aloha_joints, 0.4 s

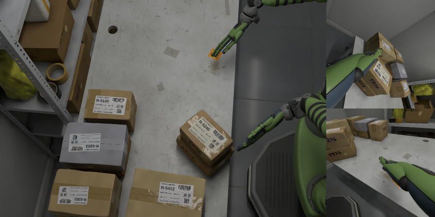R joints 99 51 95 109 -40 62 -1, 452 -436 103, -30 46 -84, 94 27 -19, 31, tips 62 122 84, 27 162 112, 4 174 118. L joints -63 21 4 131 98 -81 54, 453 -43 281, 94 -28 -19, -19 -91 36, 31, tips 63 -122 85, 27 -162 112, 4 -174 118. Torso joints 305. Camera 604 570 1736, 10 -39 -92, -99 -12 -6
[-1.096, 0.372, 0.070, 2.291, 1.718, -1.407, 0.935, 0.26, 0.063, -0.122, 0.085, 0.027, -0.162, 0.112, 0.004, -0.174, 0.118, 1.735, 0.885, 1.666, 1.899, -0.691, 1.075, -0.020, 0.27, 0.062, 0.122, 0.084, 0.027, 0.162, 0.112, 0.004, 0.174, 0.118, 0.305]

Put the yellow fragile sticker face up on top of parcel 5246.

[-1.096, 0.373, 0.070, 2.292, 1.717, -1.407, 0.936, 0.26, 0.063, -0.122, 0.085, 0.027, -0.162, 0.112, 0.004, -0.173, 0.119, 1.797, 0.938, 1.620, 1.894, -0.834, 1.045, -0.167, 0.26, 0.062, 0.122, 0.084, 0.027, 0.163, 0.112, 0.004, 0.174, 0.118, 0.305]
